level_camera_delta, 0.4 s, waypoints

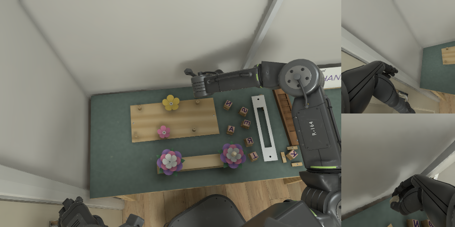R 166 899 492, -2 98 19, 79 -10 61, 7, tips 13 29 104, 20 50 105, 5 48 105, -8 35 47, -18 35 43. L -169 591 -4, 0 100 0, 77 0 -63, 81, tips 13 10 103, 18 -89 104, 3 -90 105, -11 -90 102, -24 -88 86. Base. Camera 979, 0 93 37, 100 0 0

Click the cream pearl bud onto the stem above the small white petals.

R465447435500468499493t502513495i498492497m500496498r500500500l500500500 L501500500501500501500 B499500500
